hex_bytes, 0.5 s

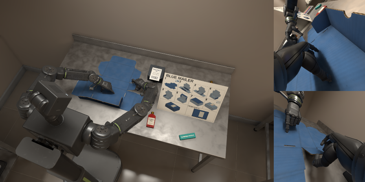R -21 1400 850, -41 90 15, -53 -38 76, 21, tips 15 18 88, 13 66 92, 5 36 62, -8 34 55, -18 33 50. L -225 1433 817, 2 100 0, -98 2 19, 61, tips 14 13 102, 13 -85 105, 5 -36 62, -9 -33 56, -18 -33 50. Base. Camera 1444, 0 87 50, 100 0 0

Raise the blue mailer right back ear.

9479D57BB8AD7B36C5B177E77B481C8008008008008008008008008008008008008008048008008008006D3800800800800800800800800800800800800800800800800800800
